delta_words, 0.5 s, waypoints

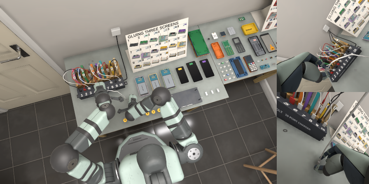R -31 1227 269, -16 99 3, 9 -1 100, 12, tips 13 22 105, 13 56 106, 5 37 62, -8 34 55. L -173 953 261, -14 99 -3, 28 1 -96, 4, tips 11 -27 104, 13 -51 105, 6 -38 52, -8 -36 47. Base. Camera 1253, 2 96 26, 100 -2 0

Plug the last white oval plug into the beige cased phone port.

R right 0 close 10t500507500i500493500m501500500r500500500 L right 0 close 4t502489497i501510497m500501501r500500500 B500501500
